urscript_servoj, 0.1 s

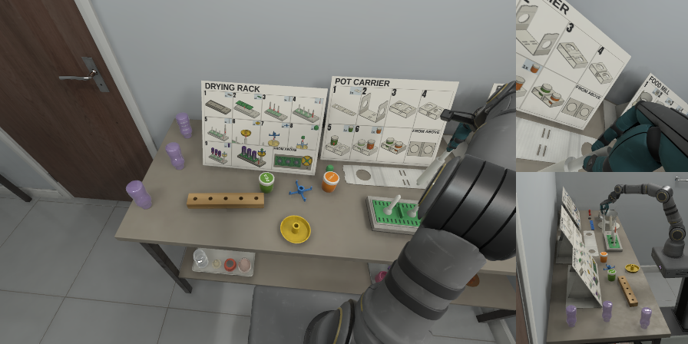R joints 20 20 -20 82 14 43 -12, 506 -296 252, 0 0 -100, 85 -53 0, 0, tips 13 30 104, 13 49 105, 6 37 55. Torso joints 531. Base. Head 5 50. Camera 16 165 679, 64 6 -77, 9 -100 0
servoj([0.3526, 0.3567, -0.3482, 1.4258, 0.2521, 0.7475, -0.2147])
rq_move(254)
set_thumb([0.013, 0.030, 0.104])
set_index([0.013, 0.049, 0.105])
set_middle([0.006, 0.037, 0.055])
set_torso([0.531])
set_base([0.000, 0.000, 0.0000])
set_head([0.0873, 0.8728])

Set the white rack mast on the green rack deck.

servoj([0.4408, 0.4555, -0.3629, 1.3107, 0.2989, 0.7714, -0.2301])
rq_move(253)
set_thumb([0.014, 0.035, 0.103])
set_index([0.014, 0.044, 0.103])
set_middle([0.005, 0.037, 0.055])
set_base([0.000, 0.000, 0.0006])
set_head([0.0871, 0.8744])
